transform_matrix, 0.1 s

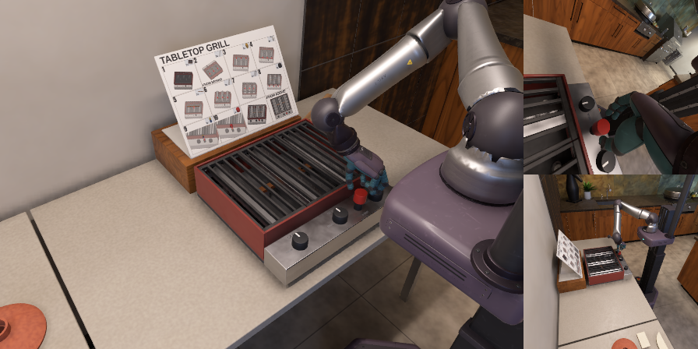R 327 -47 152, 2 0 -100, -76 -65 -2, 40, tips 15 19 125, 24 74 126, 6 74 125, -10 40 66, -21 39 59. Base. Camera -126 641 833, 61 -48 -64, -62 -79 1
matrix: 0.646 -0.763 0.023 0.327 -0.764 -0.646 0.005 -0.047 0.011 -0.021 -1.000 0.152; gripper: 0.040; thumb: 0.015 0.019 0.125; index: 0.024 0.074 0.126; middle: 0.006 0.074 0.125; ring: -0.010 0.040 0.066; little: -0.021 0.039 0.059
base: 0.000 0.000 0.000

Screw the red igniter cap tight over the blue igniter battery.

matrix: 0.942 -0.334 0.018 0.327 -0.334 -0.943 -0.004 -0.047 0.018 -0.002 -1.000 0.153; thumb: 0.015 0.020 0.125; middle: 0.006 0.075 0.125
